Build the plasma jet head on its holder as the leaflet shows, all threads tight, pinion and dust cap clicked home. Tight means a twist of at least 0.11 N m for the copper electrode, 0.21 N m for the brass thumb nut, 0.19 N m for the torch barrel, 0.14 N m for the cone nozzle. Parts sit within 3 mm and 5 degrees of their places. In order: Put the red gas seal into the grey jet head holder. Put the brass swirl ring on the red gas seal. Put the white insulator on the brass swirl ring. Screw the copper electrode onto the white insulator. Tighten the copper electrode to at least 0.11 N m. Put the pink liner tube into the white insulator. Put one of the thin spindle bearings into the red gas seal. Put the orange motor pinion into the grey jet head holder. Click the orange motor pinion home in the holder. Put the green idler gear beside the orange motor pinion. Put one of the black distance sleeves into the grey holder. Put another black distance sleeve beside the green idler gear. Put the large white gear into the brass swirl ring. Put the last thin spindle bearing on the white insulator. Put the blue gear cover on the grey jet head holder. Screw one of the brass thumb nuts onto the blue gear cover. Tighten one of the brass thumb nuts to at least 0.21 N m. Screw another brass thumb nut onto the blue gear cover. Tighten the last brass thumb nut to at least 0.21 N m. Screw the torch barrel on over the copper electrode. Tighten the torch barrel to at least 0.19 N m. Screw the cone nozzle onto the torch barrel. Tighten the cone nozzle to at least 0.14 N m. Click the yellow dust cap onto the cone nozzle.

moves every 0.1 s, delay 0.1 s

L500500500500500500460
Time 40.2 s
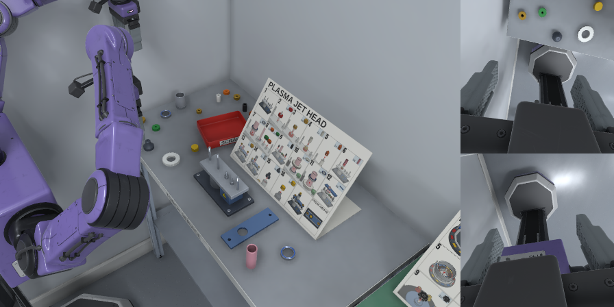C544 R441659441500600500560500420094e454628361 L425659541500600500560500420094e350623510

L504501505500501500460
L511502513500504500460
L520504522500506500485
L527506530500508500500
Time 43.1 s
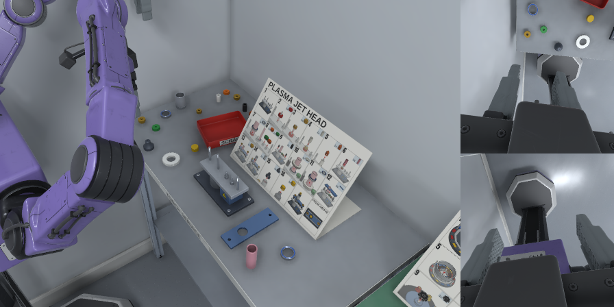C544 R441642441500600500560500420094e454611361 L437644555500600500549500413043e370618514

B500500478
L501500498 B500500467
R502500498 B500500457
L502500497 B500500448
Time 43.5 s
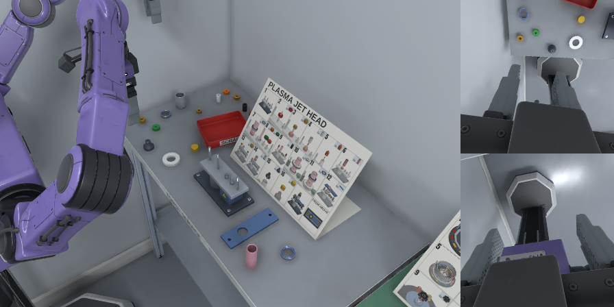C544 R443642433500600500552500415094e449611353 L450644547500600500541500409043e379618512

R501500498 B500500440
L501499499 B500500433
B500500428
L501499499 B500500424
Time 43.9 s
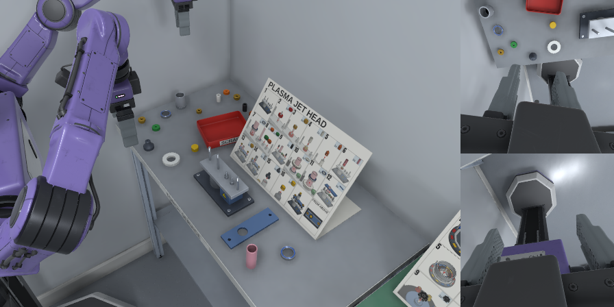C544 R446642416500600500534500406094e436611335 L475644526500600500522500402043e398618505

B500500421
B500500420
R499499499 B500500420
B500500422
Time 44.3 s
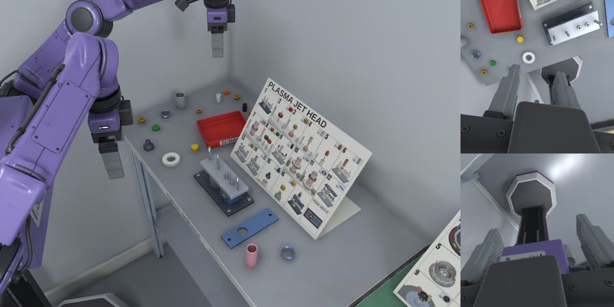C544 R443642391500600500508500400094e415611319 L501644489500600501495501400043e420618492

L499500500 B500500426
B500500431
B500500437
B500500445
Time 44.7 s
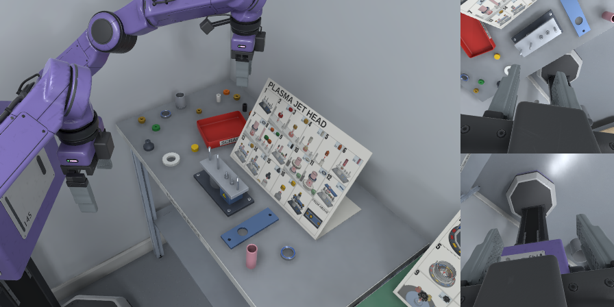C544 R438642376500600500490500400094e394611308 L512644462500600501477501403043e435618477

R500500501 L499500502 B500500454
B500500463
R500500502 B500500473
B500500484
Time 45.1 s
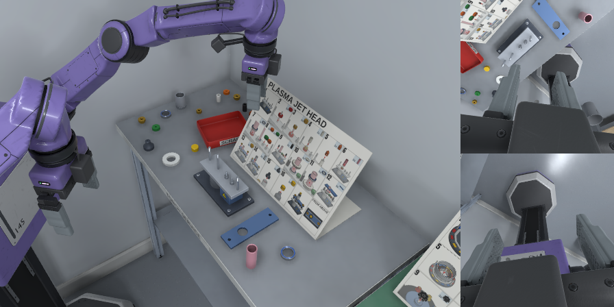C544 R433642366500600500479500402094e382611305 L517644444500600501466501406043e442618468

L500500503 B501500495
R501500502 B508500500
B519500501
B530500501
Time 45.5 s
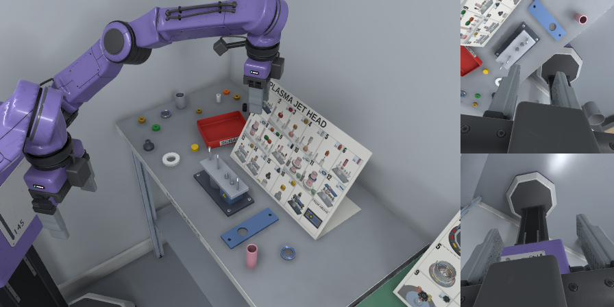C544 R435641366501600500478500403094e385611304 L519643442501600500465501406043e446618467

B541500501
B550500501
B557500501
B562500501
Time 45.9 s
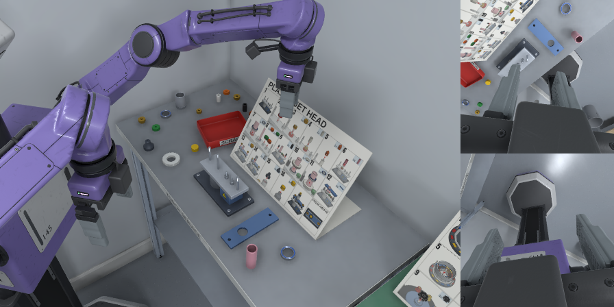C544 R457642361500600500478500402094e405611299 L541644438500600500465500406043e466618462

B565500501
B566500501
B564500501
B560500501
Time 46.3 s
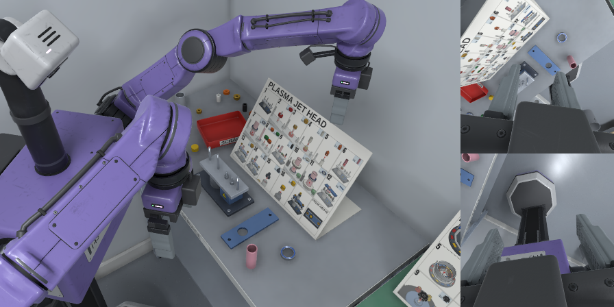C544 R488642354500600500478500402094e432611293 L572644431500600500466500406043e493618456

B554500501
B546500501
B536500501
B525500501
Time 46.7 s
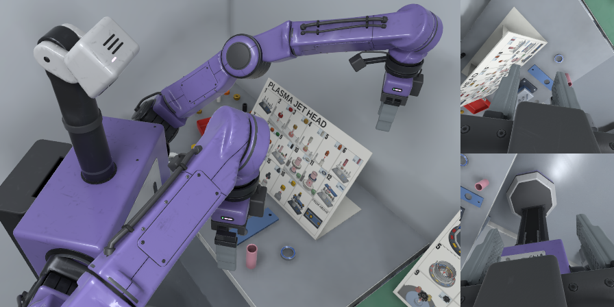C544 R505642350500600500478500402094e453611289 L589645428500600501466500406043e513618452

B514500500
B504500503
B500500512
B499500525
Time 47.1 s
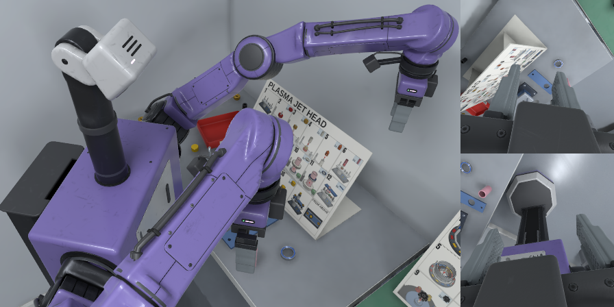C544 R508642351500600500480500402094e458611288 L591644429500600501467501406043e515618453

L499499502 B500500538
L502501503 B500500550
B500500560
R500500502 L500500503 B500500568
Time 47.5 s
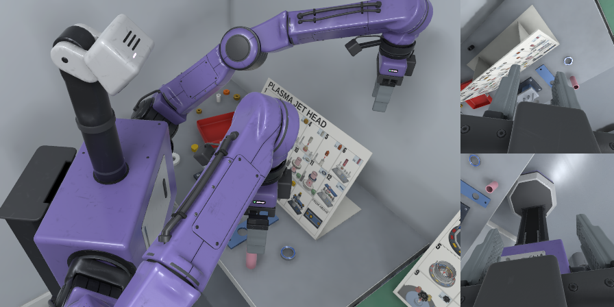C544 R515642364500600500496500400094e472611293 L583644456500600501483501401043e506618464

R498499502 B500500573
B500500576
B500500576
B500500574
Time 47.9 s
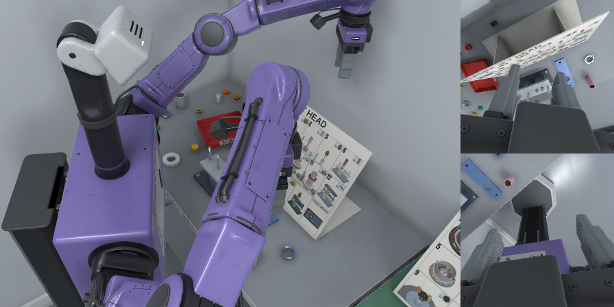C544 R519642382500600500516500401094e494611306 L567644485500600500503500400043e489618480

B500500570
B500500563
B500500553
B500500542
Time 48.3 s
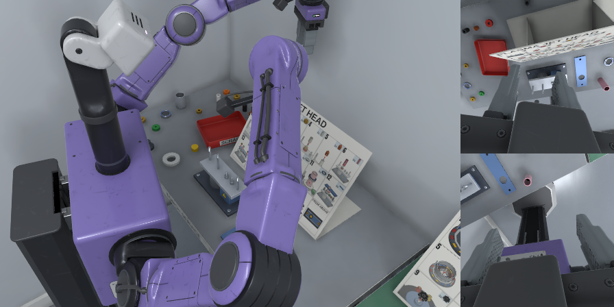C544 R520642400500600500535500406094e510611319 L548644510500600500522500402043e471618489

R500500498 B500500530
L502500498500500500500 B500500517
R501500497 L503500497
hold
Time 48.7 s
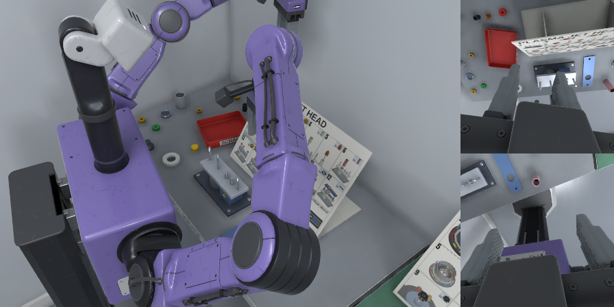C544 R519642405500600500540500408094e514611324 L541644516500600500528500404043e466618491

L501500498
hold
hold
hold
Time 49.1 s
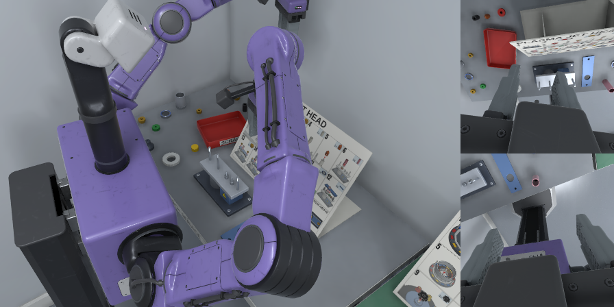C544 R519642404500600500540500408094e514611324 L541644516500600500528500404043e466618491

L497511509500504500500
L494523519500509500500
L490537531499514500500
L487546541499518500500
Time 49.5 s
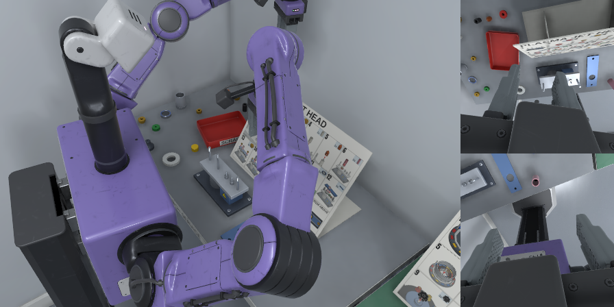C544 R519642404500600500540500408094e514611324 L540650520500600500521500402043e463618495

L485553547500520500500
L485556548500521500500
L486558546500521499500
L487559542500522499500e486525532
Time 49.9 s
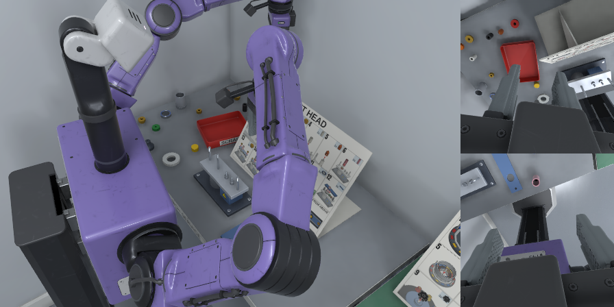C544 R519642404500600500540500408094e514611324 L535667535500600499499499400043e458623505

L489563534501522499500
L491569526501522500500
L493572520501522500500
L495574515500522500500
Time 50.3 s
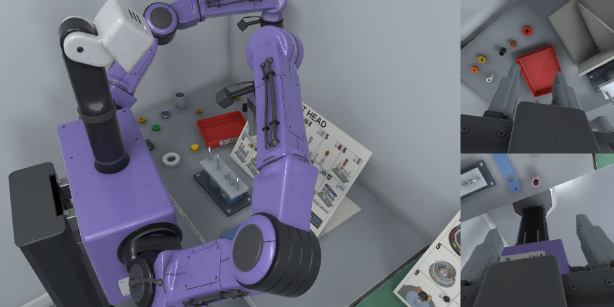C544 R519642404500600500540500408094e514611324 L532691546500600500472500404043e455631514

L496574512500522500500
L496575510500521499500e499532516
L497575510500521499500e501535514
L496575510500521499500
